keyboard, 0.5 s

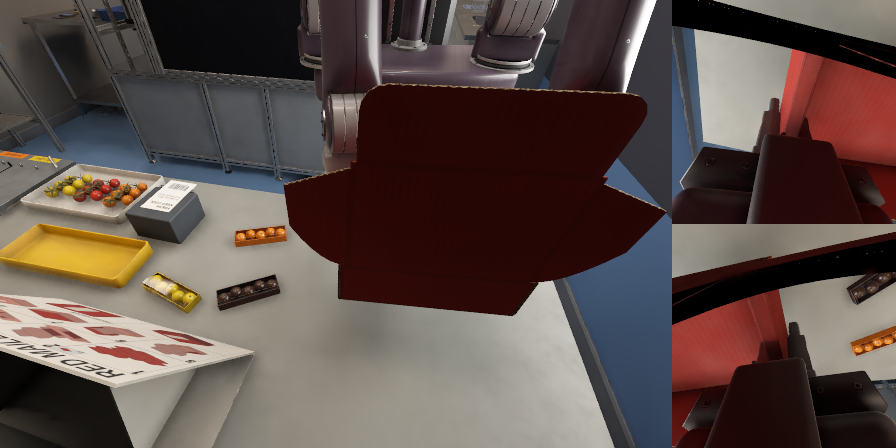R 18 375 339, -1 100 1, -99 -1 12, 13. L 262 372 314, 2 100 1, -99 2 12, 13. Base. Camera 527, 0 68 74, 100 0 0

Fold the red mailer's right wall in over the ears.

R> d3 r1 w1 x5 L> d3 w1 x10 B 0 -1 0.1
